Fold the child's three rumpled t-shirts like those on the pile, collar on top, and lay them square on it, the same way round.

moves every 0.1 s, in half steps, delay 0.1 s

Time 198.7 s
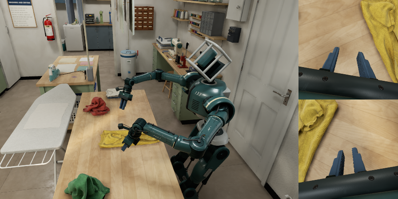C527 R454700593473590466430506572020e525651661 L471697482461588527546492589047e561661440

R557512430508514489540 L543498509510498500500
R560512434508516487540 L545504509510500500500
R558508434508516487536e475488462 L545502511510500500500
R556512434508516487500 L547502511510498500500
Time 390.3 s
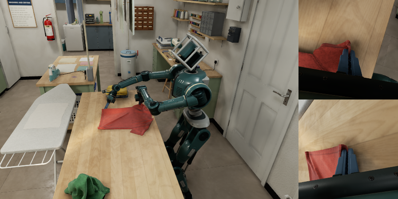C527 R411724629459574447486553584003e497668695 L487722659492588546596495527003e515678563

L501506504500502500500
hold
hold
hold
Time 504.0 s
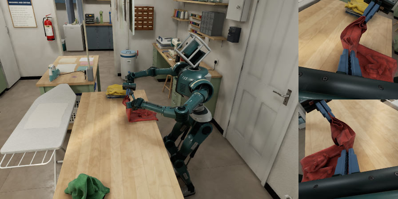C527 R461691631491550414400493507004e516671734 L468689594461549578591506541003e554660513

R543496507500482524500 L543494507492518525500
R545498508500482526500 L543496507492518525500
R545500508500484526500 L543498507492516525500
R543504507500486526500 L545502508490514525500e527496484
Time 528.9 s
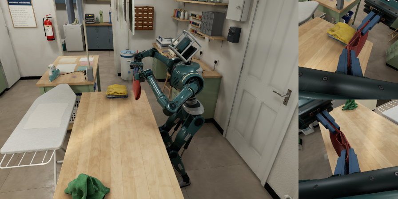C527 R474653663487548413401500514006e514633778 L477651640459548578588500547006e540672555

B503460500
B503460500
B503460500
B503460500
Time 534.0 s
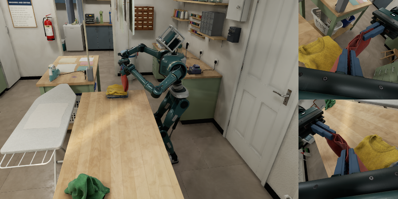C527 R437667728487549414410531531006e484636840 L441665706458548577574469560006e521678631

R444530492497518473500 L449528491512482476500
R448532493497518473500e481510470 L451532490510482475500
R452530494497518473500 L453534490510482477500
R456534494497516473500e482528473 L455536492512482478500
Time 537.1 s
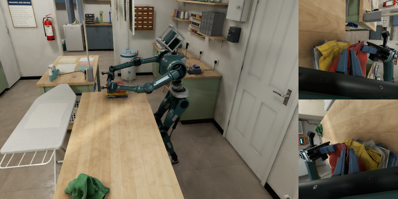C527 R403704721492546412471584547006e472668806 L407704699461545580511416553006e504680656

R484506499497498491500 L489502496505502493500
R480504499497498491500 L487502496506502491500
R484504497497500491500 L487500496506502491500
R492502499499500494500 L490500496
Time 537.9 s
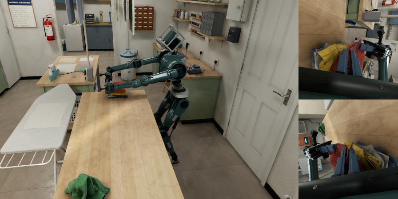C527 R400705720497544410477587544006e473666782 L404704698466543583506412548006e495668667

hold
hold
R496496499502500502500e495508540 L500496498498500502500e504508490
R502490500503500505500 L500492500495500503500
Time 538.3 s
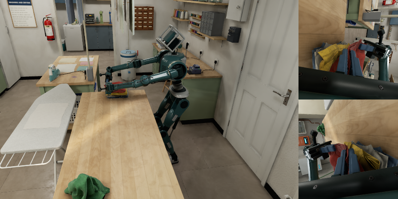C527 R400705720497544410477587544006e473666782 L404704698466544583506413548006e495668667

R511480504505500509500 L506482501492500509500
R517470505504500515500 L512472502492500513500
R522456504506500521500 L520460501487500518500
R526448504508500526500 L524450504484500522500
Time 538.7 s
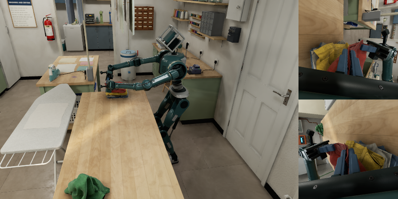C527 R402700721493547412469583547006e472667801 L405699699463546580513417554006e500675659

R531444507507498528500 L529444507483504526500
R533448508507494528500 L531444507483506526500
R535446508505490527500 L532446505486510524500
R537446508505486527500 L534448506488514522500
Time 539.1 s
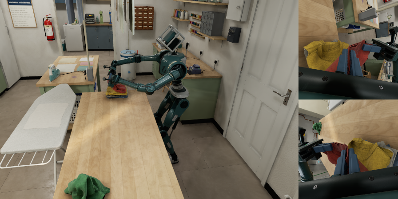C527 R408689722485549414452572550006e473662817 L411688700456549575528428563006e507679648

R541448509506484525500 L537448506488516522500
R543448507506482525500 L541448507486516524500
R545448508506482525500 L546452506486516524500
R547448508503484527500 L548454506488518524500e517490471
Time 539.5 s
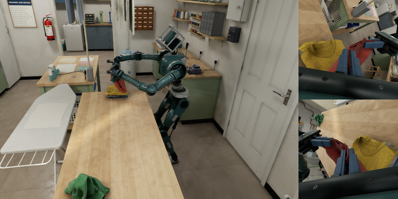C527 R417678724486550414434559546006e475657825 L419677702456549575547441566006e510678642

R547456508503484527500e515476533 L548458504488518522500
R545460508505482527500 L546458504488516522500e517490474
R548464506506482525500e514482527 L546460504488516524500
R550466507504484525500 L546464504488518524500
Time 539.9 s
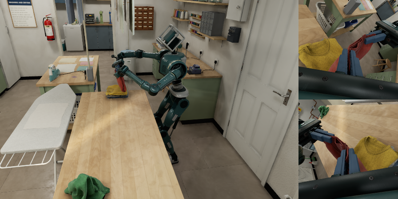C527 R428669726487550414417542537006e479652834 L431667704457549576565458563006e515676635

R550456507502484527500 L550458507488518524500
R551462509503484527500 L554466507488516524500
R551466509503484527500 L554468507488516524500
R555476510504484525500 L554474507490516523500
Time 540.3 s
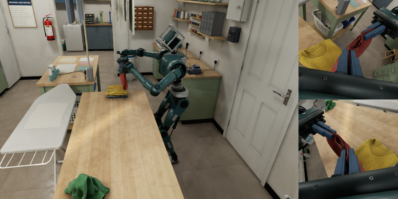C527 R437661728486548413408526529006e481649838 L440660705458548577577475559006e518674632

R557486512504484525500e521490530 L555482510490516523500
R556494514504484525500 L557490510488516522500
R551502513503488521500 L556498508489512518500
R545506510503490517500 L550504507491510515500
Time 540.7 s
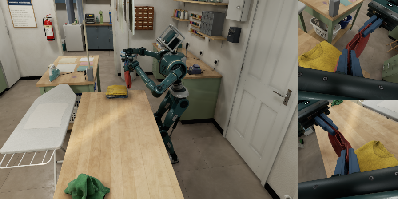C527 R449658730487548413402508519006e485648844 L452656707458548577586492551006e523674628

R534506506502494511500 L534506504496506510500
R520504503501496506500 L518504501497504506500
R508502501502498502500
L500502500
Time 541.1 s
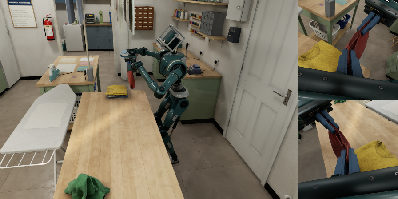C527 R455659731487547413401500515006e488648848 L459657709459548578588500547006e527676625

hold
hold
hold
hold
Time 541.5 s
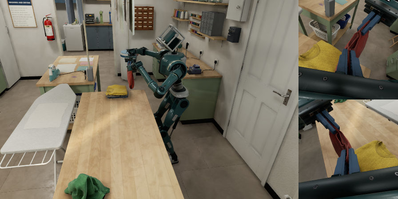C527 R455659731487548413401500515006e488648848 L459658709459548578588499547006e527676626

R500504502500500498500 L500504498500498500500
R498508500500502498500 L500510498502498498500
R494516499499504494500 L496518497503496494500
R490522496498506489500 L489524496504494490500
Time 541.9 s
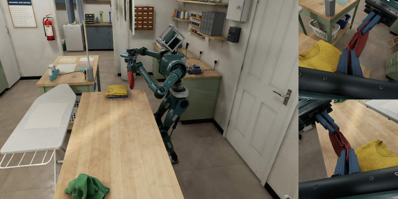C527 R455660731487548413401502516006e488649848 L459659709458547578588498548006e528676625

R480524497497510483500 L476526496507488485500
R466520496498514477500 L466524498509486481500
R456516496498514475500 L458518495510486479500
R448512493498514475500 L451514490510486477500
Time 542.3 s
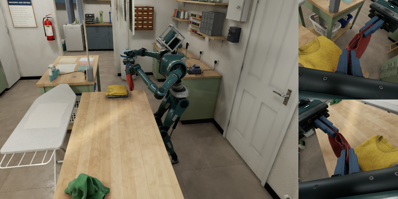C527 R450665730487548413404516523006e487650846 L453664708458548577582484555006e527678627

R447512491498516475500 L447512487510484477500
R447516489498516475500 L445514489510484477500
R449522491496516475500e482502475 L449518491510484477500
R449526491496516475500 L451522492510482477500
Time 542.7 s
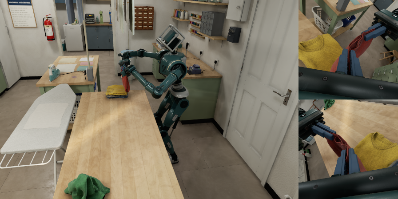C527 R439668728487549414412533532006e483652840 L442667705457549576572467561006e522678631

R450528493496518475500 L453526490512482476500e485500518
R454530494496516475500 L453528490512484478500
R456532495498516475500 L455532490512484478500
R458536495498516473500 L455534492512484478500
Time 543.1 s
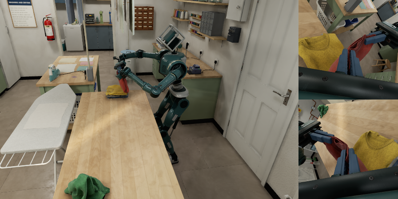C527 R429675726486550414424550541006e479653835 L432673703457549576558451565006e518679635

R456534494497518473500 L457534491510482475500
R458534495496516475500 L459538491510482475500
R461534493496514477500 L459540493512486478500
R463538494494512477500 L460542495514488480500
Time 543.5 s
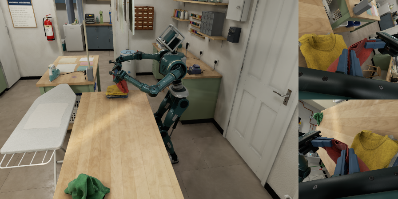C527 R420682724486551415439564548006e477656829 L423681702457550575540436566006e514680639

R463542494494512477500 L464542496513488482500
R464542496494510479500 L466542494513490482500
R468544497493510481500 L471542491513490482500
R470548497494510479500 L473542491511490482500
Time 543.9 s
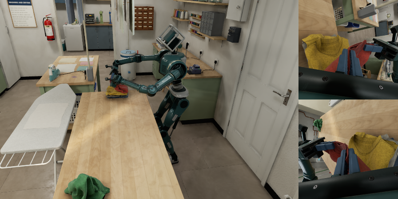C527 R412690723488549414455575549006e475662821 L415690700458548577526425561006e511681645

R470546497494508479500 L473544491511492482500
R470544497494504479500 L473544493513496482500
R476540496493502481500 L478542496513498484500
R484532497495500483500 L486534500510500488500
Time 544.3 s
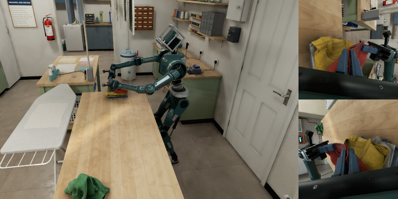C527 R406700722492546412469583546006e474668812 L409700699461546580513417554006e507681652

R492520499496498489500 L490520498508502491500
R496512499497500493500 L494512501505502493500
hold
L498500500
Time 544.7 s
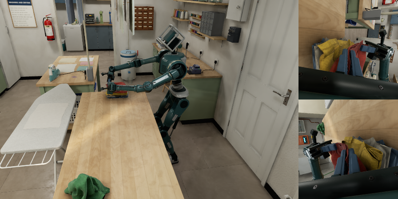C527 R405704721496544411475586544006e473670804 L408704699465544583509413549006e503679658

hold
hold
L500502500
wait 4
R500500500500498500514 L500500500500500500514
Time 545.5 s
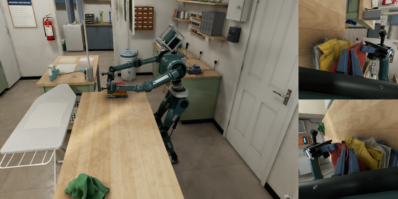C527 R405704721496545411475586544006e473671804 L407704699465544583509414550006e502678658

hold
hold
hold
R500500500
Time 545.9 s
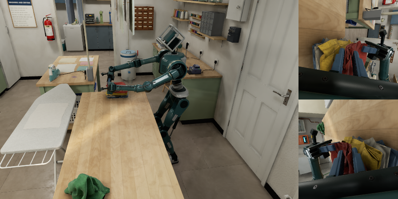C527 R405704721496545411475586544020e473670803 L407704699465544583509414550020e502678658

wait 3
R499500504 L501498496
R496500510498502498500 L500498490502498500500
R493498517 L499496482
R492496525496502497500 L498496475504498499500
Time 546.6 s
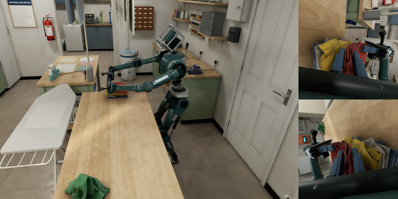C527 R404704722496544410475587544020e473671804 L407704698464543583509413549020e502679658

R488494534496502497500 L500492467505498497500
R489494541497504495500 L503490462505498497500
R489490543 L504488456
R491488543500504498500e501488529 L508488453500496498500
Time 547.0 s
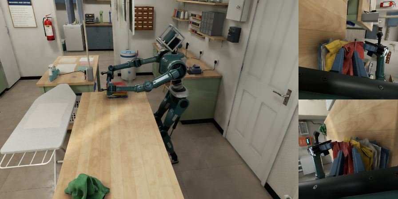C527 R402703729495542409478588542020e473670806 L408702692463541583507412547020e502677656

R491484541 L510486455
R495480542502504500500 L511484457498494500500
R504474537506506501500 L512474468494494499500e526504456
R511472532512508502500 L519472475490492498500
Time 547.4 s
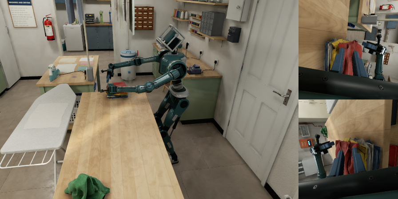C527 R400700738493543410480588543020e474668812 L409699682461542582505412547020e505677651

R518468525511508504500 L523466482488492500500
R521464520510506504500e516468558 L527466486490494500500
R523466518508506501500 L528464491492494501500
R524466514508506501500 L527466495492496499500
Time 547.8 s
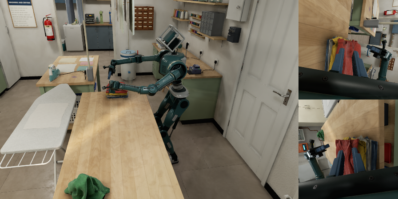C527 R403693743487549414480584551020e476664826 L414692678457548576501416554020e512678640

R521470510506504503500 L523472498494496499500
R517474507506502501500 L518476499494498501500
R511484504504502501500 L512486500
R508490501 L508490501498500500500
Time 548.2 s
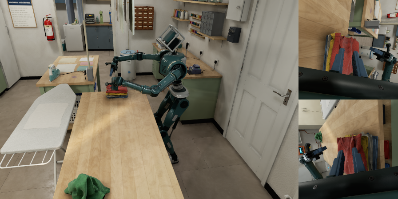C527 R408687746484553417481581556020e479658833 L419686677455552572499419558020e517677635

hold
hold
R500500500
hold
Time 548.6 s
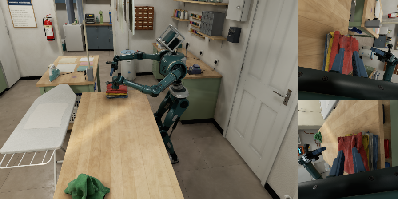C527 R409685746483554417481581556020e479658834 L420685677455553572499419559020e517677634

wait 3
B500501500
B500503500
B500504500
B500505500
B500507500
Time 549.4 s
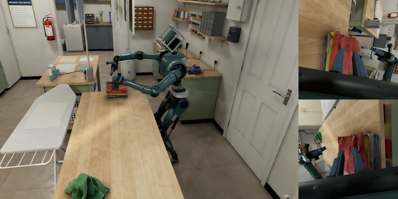C527 R409685745483554417481581556020e480658833 L420685676455553572499419559020e517677633

B500509500
L500500498 B500510500
B500511500
B500513500
